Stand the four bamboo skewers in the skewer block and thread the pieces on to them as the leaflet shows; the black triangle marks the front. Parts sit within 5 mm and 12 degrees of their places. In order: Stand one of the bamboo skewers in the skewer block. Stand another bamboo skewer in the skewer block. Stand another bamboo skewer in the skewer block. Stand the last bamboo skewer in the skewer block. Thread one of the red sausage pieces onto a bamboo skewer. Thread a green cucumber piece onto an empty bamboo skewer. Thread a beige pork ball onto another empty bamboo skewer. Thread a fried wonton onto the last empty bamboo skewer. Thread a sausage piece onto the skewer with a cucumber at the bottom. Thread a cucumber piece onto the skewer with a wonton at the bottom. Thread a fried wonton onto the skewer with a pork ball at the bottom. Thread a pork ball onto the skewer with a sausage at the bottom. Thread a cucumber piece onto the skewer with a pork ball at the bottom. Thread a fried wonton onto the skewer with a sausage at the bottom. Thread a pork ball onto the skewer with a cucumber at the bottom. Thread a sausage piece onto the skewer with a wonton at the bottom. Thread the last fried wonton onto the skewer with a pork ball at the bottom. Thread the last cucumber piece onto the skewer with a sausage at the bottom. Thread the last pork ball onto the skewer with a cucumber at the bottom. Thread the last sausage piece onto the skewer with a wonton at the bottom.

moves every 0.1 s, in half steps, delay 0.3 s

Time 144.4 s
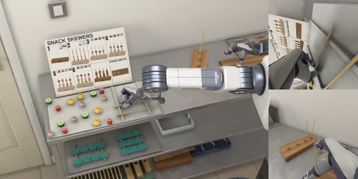C544 R624774594452588497469486594096t515488623i521606624m504606625r487607622l472604602e738746573 L481806546432570481527500404000t515465624i516444626m506456571r490460563l480461556e516704481

L500490500i502512496m500500497r500499497l500499498
L500480500
L504470501i502511496m500500497r500499498
L510460507l500499499
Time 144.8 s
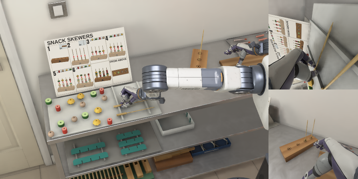C544 R624774594452588497469486594096t515488623i521606624m504606625r487607622l472604602e738746573 L481805546432570481527500404000t515465625i516445626m506456567r490460560l479461554e516704481

L517448517
L526448525m500499499r499499499l500499499
L530458529500500497500
L532466531500500494500
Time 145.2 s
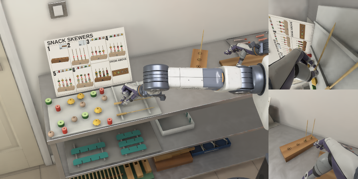C544 R624774594452588497469486594096t515488623i521606624m504606625r487607622l472604602e738746573 L482798547431570481527500404000t515465625i516445626m506456564r490459557l479460552e518699477

L534470531503502489500r500499499l500499499
L539472532504506482500
L539474532505508477500e504494487
L541474535507508473500
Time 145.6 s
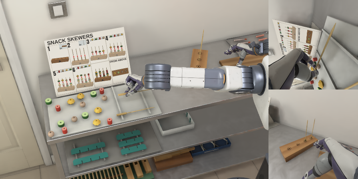C544 R624774594452588497469486594096t515488623i521606624m504606625r487607622l472604602e738746573 L488790553433572481527500404000t515465625i516445626m506455563r490458557l478459551e518698477

L543478536505508469500
L544482535505510466500
L543482536505510466500
L544482538507510465500
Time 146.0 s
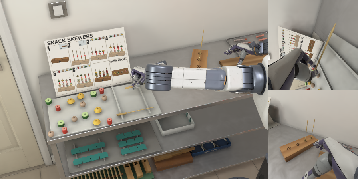C544 R624774594452588497469486594096t515488623i521606624m504606625r487607622l472604602e738746573 L497784560445582487522500402000t515465625i516445626m506455563r490458556l478458550e519696474

L546486539507510465500
L549490539507510465500
L549494539505508466500
L550496540504508467500
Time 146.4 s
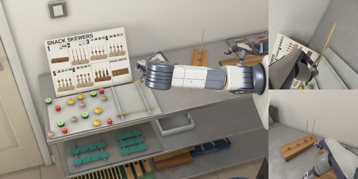C544 R624774594452588497469486594096t515488623i521606624m504606625r487607622l472604602e738746573 L508781568467594494514499401000t515465625i516445626m506455563r490458556l478458550e520694475

L551500539502508472500
L553500540501506473500
L556500543498506473500
L557500547498508473500
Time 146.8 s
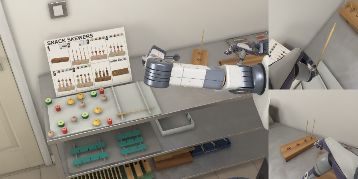C544 R624774594452588497469486594096t515488623i521606624m504606625r487607622l472604602e738746573 L519779577491600499507500400000t515465625i516445626m506455563r490458556l478458550e518695479

L557500550500508475500
L556502552500506475500
L557502550500506475500
L560504550498508476500
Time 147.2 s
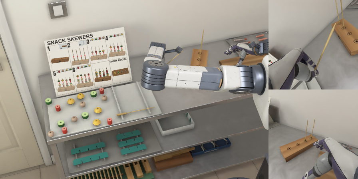C544 R624774594452588497469486594096t515488623i521606624m504606625r487607622l472604602e738746573 L532779587511599499502499400000t515465625i516445626m506455563r490458556l478458550e515704486

L560502550498508476500
L560502550498506476500
L560506547498506476500
L561506543500506475500
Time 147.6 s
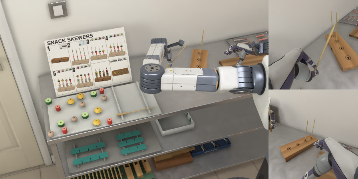C544 R624774594452588497469486594096t515488623i521606624m504606625r487607622l472604602e738746573 L545779598529596497496498400000t515465625i516445626m506455563r490458556l478458550e514717495

L561506540500506475500
L561506535500506477500
L563506530500506477500t502488496i501510497r500499500e516534541
L561506523500504477500
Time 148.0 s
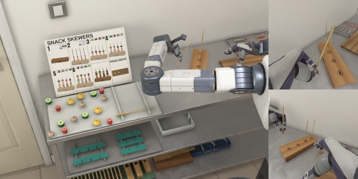C544 R624774594452588497469486594096t515488623i521606624m504606625r487607622l472604602e738746573 L559780608546588494491498400000t515465625i516445626m506455563r490458556l478458550e516730507

L562512511501504476500
L561518498503504477500
L548520491501502484500
L531518491501500490500
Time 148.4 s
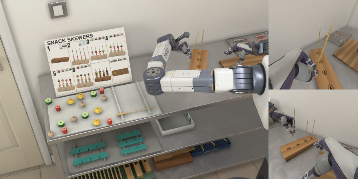C544 R624774594452588497469486594096t515488623i521606624m504606625r487607622l472604602e738746573 L573781614560579491486499401000t515464624i516444627m506455563r490457556l478458550e519738515

L514518494501500496500
L503516497
hold
hold
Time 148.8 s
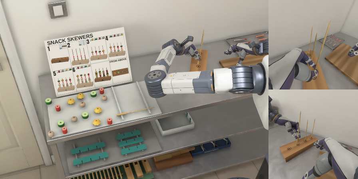C544 R624774594452588497469486594096t515488623i521606624m504606625r487607622l472604602e738746573 L584784613570571491484502401000t515464624i516444627m506455563r490457556l478458550e521744516

hold
L500502500
L497502500501498499500
L497504500503496497500
L499504499503496497500
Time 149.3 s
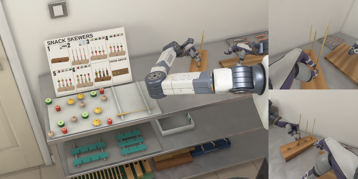C544 R624774594452588497469486594096t515488623i521606624m504606625r487607622l472604602e738746573 L584786613570571491484503401000t515464624i516444627m506455563r490457556l478458550e521744516

L499502499504496499500
L499502499506496497500
L499504499
L500502500503498497500t501490497i502512496
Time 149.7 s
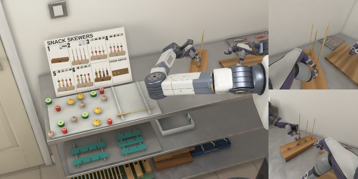C544 R624774594452588497469486594096t515488623i521606624m504606625r487607622l472604602e738746573 L584787613571570493487504401000t515464624i516444627m506455563r490457556l478458550e521745515

hold
hold
hold
L501502499
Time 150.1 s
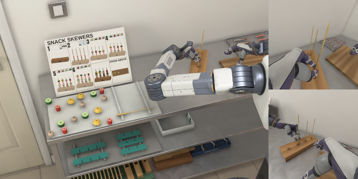C544 R624774594452588497469486594096t515488623i521606624m504606625r487607622l472604602e738746573 L584787613572569497489508401000t515464624i516444627m506455563r490457556l478458550e521745513

L501504499
L501504499
hold
hold
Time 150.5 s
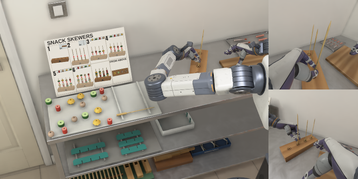C544 R624774594452588497469486594096t515488623i521606624m504606625r487607622l472604602e738746573 L584788613573569498489508401000t515464624i516444627m506455563r490457556l478458550e521745513

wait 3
L500504500
L500506500
L500506500
L500506500
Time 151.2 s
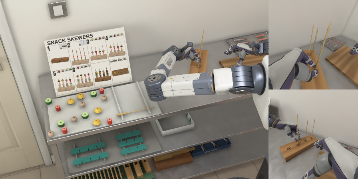C544 R624774594452588497469486594096t515488623i521606624m504606625r487607622l472604602e738746573 L584788613573569497489508401000t515464624i516444627m506455563r490457556l478458550e521745513

hold
hold
hold
L499504501
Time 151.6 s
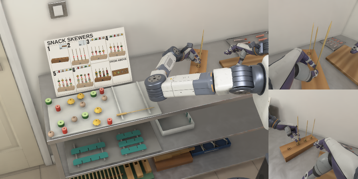C544 R624774594452588497469486594096t515488623i521606624m504606625r487607622l472604602e738746573 L584789613573569497489508401000t515464624i516444627m506455563r490457556l478458550e521746513

L499506501
L500510500
L500512500
L499512501
L499512501
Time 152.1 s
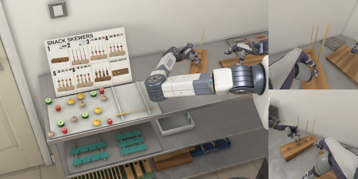C544 R624774594452588497469486594096t515488623i521606624m504606625r487607622l472604602e738746573 L584790613573569497489508401000t515464624i516444627m506455563r490457556l478458550e521747513

L500514500
L500514500
L500512500
L500512500
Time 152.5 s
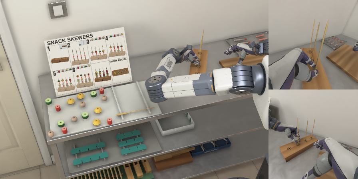C544 R624774594452588497469486594096t515488623i521606624m504606625r487607622l472604602e738746573 L584793613573569497489508401000t515464624i516444627m506455563r490457556l478458550e522748513

L500510500
L500506500
L500504500
hold
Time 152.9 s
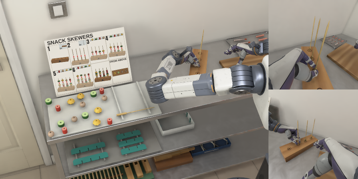C544 R624774594452588497469486594096t515488623i521606624m504606625r487607622l472604602e738746573 L584795613573569497489508401000t515464624i516444626m506455563r490457556l478458550e523750513

hold
Lt500495499i501506498
Lt499500500i500499500
Lt500502500i500498500
Lt500504500i499496500
Lt500510500i499489499m500500502r500501502l500501501
Lm500499504r500500504l501502505
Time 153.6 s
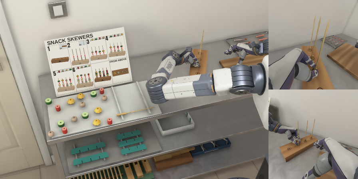C544 R624774594452588497469486594096t515488623i521606624m504606625r487607622l472604602e738746573 L584796613573569498489508401001t516465625i516444627m506455563r490457556l478458550e523750513

L500500500t499508499i499494499m500500505r500501504l500502504
Lt499505499m500501507r500502506l501502506
Li500501500m500502505r500502505
Lt499502500i500501500m500501504r500501504l501501504
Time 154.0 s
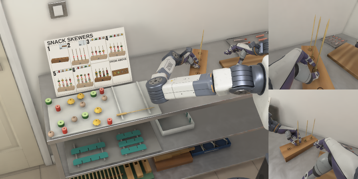C544 R624774594452588497469486594096t515488623i521606624m504606625r487607622l472604602e738746573 L584796613573569497489508401013t516473625i515435626m506455565r490458558l478459552e523750513

Lt499501500m500500503l500500502
Lt499500501i500501500r500500502
Lm500500502
Lt499499501
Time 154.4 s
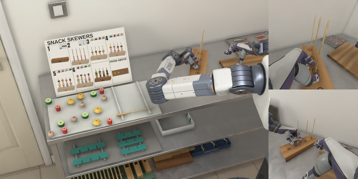C544 R624774594452588497469486594096t515488623i521606624m504606625r487607622l472604602e738746573 L584796613573569497489508401016t516477624i515434626m506457572r490459564l479461558e523750513

hold
Lt498499500e508522494
Le517542488
Lt498499500e521548487
Le525550488
Lt498499499e530554490
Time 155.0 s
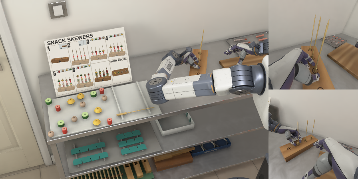C544 R624774594452588497469486594096t515488623i521606624m504606625r487607622l472604602e738746573 L584796613573569497489508401015t515476625i515434626m506457574r490460566l479461559e524752513

Le534556491
Lt499499499e540558494
L501500501e545558497
Lt499499500e551558499
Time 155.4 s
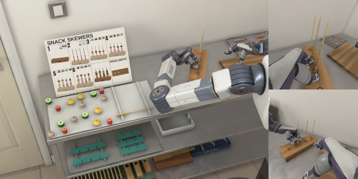C544 R624774594452588497469486594096t515488623i521606624m504606625r487607622l472604602e738746573 L584796613573569497489508401015t515475625i515434626m506457574r490460566l479461559e529763510

Le557558502
Le560554508
Le564550512
Lt500501501e568546516
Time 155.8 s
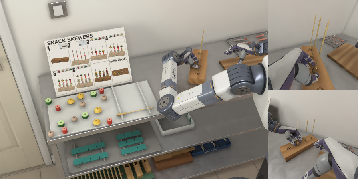C544 R624774594452588497469486594096t515488623i521606624m504606625r487607622l472604602e738746573 L584796613573569498489508401014t515474624i515434626m506457574r490460566l479461559e538775509

L496500501e558534518
L486496506
L472490509t500501500
L453482510t500499500
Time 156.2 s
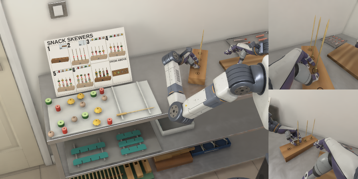C544 R624774594452588497469486594096t515488623i521606624m504606625r487607622l472604602e738746573 L584796613573569498489508401013t515473624i515434626m506457574r490460566l479461559e552786511

L441480504499500501500t500497500
L433478488499500504500
L430478474500498508500
L430478463500496514500
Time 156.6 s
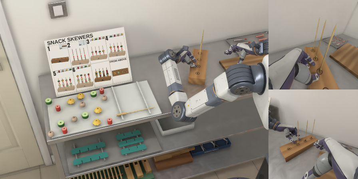C544 R624774594452588497469486594096t515488623i521606624m504606625r487607622l472604602e738746573 L578794615573569497489508401014t515474625i515434626m506457574r490460566l479461559e553786515

L430478457499496518500
L432478453499496524500e464480459
L433478449499494530500
L436478443498494531500
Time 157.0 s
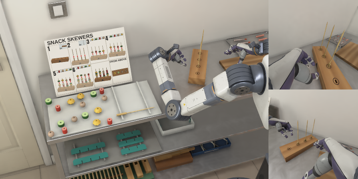C544 R624774594452588497469486594096t515488623i521606624m504606625r487607622l472604602e738746572 L561789609567574499491506401011t515472625i515434626m506457574r490460566l479461559e544780509

L438480440498494534500
L440484439498492537500
L443486439496492535500
L444486440496492535500
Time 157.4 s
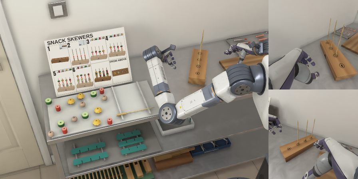C544 R624774594452588497469486594096t515488623i521606624m504606625r487607622l472604602e738746573 L548786599552585500494504400011t515472625i515434626m506457574r490460566l479461559e538776501

L444486443498492537500
L447490446498492534500
L448494447496494533500
L453500448496494530500
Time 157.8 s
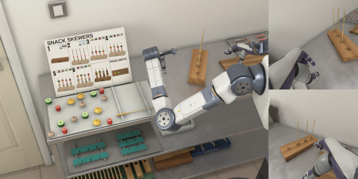C544 R624774594452588497469486594096t515488623i521606624m504606625r487607622l472604602e738746573 L534783585527596501499501400011t515472625i515434626m506457574r490460566l479461559e533771488

L458502448496492530500
L461504445495490531500
L464504445495490531500
L467508445495492531500
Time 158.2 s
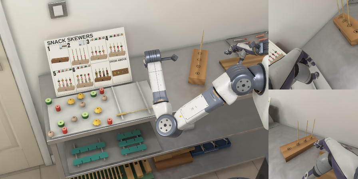C544 R624774594452588497469486594096t515488623i521606624m504606625r487607622l472604602e738746573 L522781574503600500505500400011t515472625i515434626m506457574r490460566l479461559e534770478

L467512445496492533500
L470514445495490534500
L471514447495490531500
L470512448495492531500
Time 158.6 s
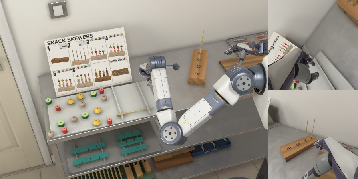C544 R624774594452588497469486594096t515488623i521606624m504606625r487607622l472604602e738746573 L513782562480598496512499401011t515472625i515434626m506457574r490460566l479461559e538771468

L470516448493492530500
L467518451495492528500
L464522457495492526500
L461524459496494524500
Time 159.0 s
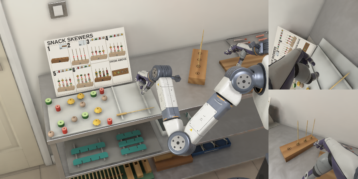C544 R624774594452588497469486594096t515488623i521606624m504606625r487607622l472604602e738746573 L505785550457590491519499402011t515472625i515434626m506457574r490460566l479461559e545772457

L457528461496496521500
L451540461496496521500
L453552465496496518500
L463560475497498511500
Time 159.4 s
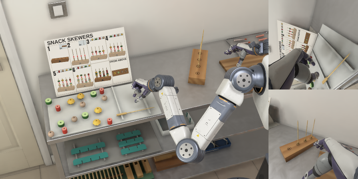C544 R624774594452588497469486594096t515488623i521606624m504606625r487607622l472604602e738746573 L497789539441579485524499403011t515472625i515434626m506457574r490460566l479461559e553774449

L474556486497498506500
L486544495
L494528500
L499514501
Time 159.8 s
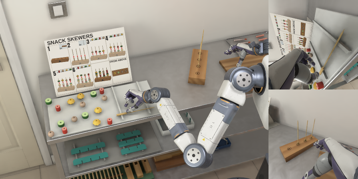C544 R624774594452588497469486594096t515488623i521606624m504606625r487607622l472604602e738746573 L486801532432571481527500404011t515472625i515434626m506457574r490460566l479461559e561776445

hold
hold
Lt500495500i500504500
Lt500494500i500506500
